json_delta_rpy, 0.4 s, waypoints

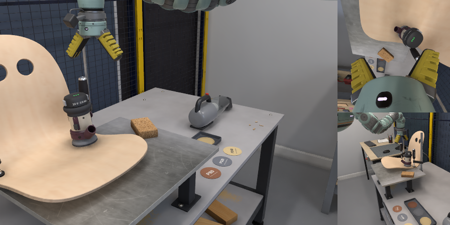R 359 404 453, -3 1 -100, 42 91 0, 87. Camera -492 372 631, 91 -18 -37, -19 -98 1

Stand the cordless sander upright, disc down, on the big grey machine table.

{"arm": {"position": {"x": 33.1, "y": 53.5, "z": 15.0}, "rotation": {"roll": -1.5, "pitch": 2.5, "yaw": -27.6}}}
